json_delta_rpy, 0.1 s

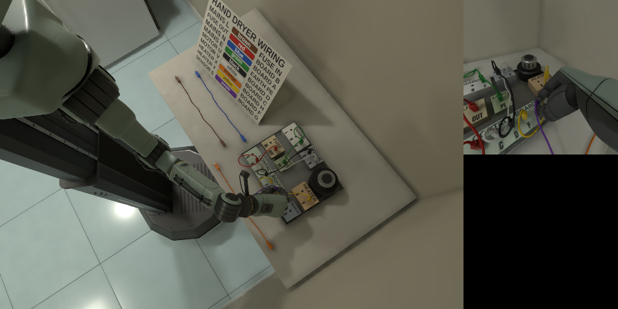R 506 -174 939, 20 45 -87, 90 -44 -2, 0, tips 16 44 149, 26 65 150, 8 54 76, -14 52 67. Base. Camera 416 -348 2045, -5 28 -96, 99 -9 -8

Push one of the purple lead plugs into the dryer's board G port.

{"arm": {"position": {"x": 0.3, "y": -0.5, "z": 3.5}, "thumb": {"thumb_x": 0.5, "thumb_y": 3.0, "thumb_z": -2.3}, "index": {"index_x": 0.5, "index_y": -3.2, "index_z": -2.2}}}
